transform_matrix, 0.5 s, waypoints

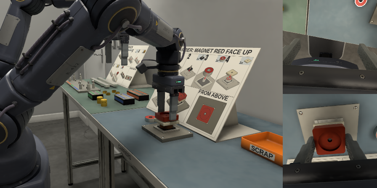R 503 -230 64, 0 0 -100, 11 99 -1, 56. L 446 -5 214, 0 0 -100, 0 -100 0, 110. Camera 36 -797 275, 54 82 -20, 84 -55 1
right matrix: -0.993 0.114 -0.005 0.503 0.114 0.993 -0.005 -0.230 0.004 -0.005 -1.000 0.064; gripper: 0.056
left matrix: 1.000 0.000 -0.002 0.446 0.000 -1.000 0.002 -0.005 -0.002 -0.002 -1.000 0.214; gripper: 0.110

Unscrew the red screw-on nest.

right matrix: -0.993 0.115 -0.004 0.504 0.115 0.993 -0.002 -0.229 0.004 -0.003 -1.000 0.065; gripper: 0.086
left matrix: 1.000 0.000 -0.001 0.446 0.000 -1.000 0.001 -0.005 -0.001 -0.001 -1.000 0.214
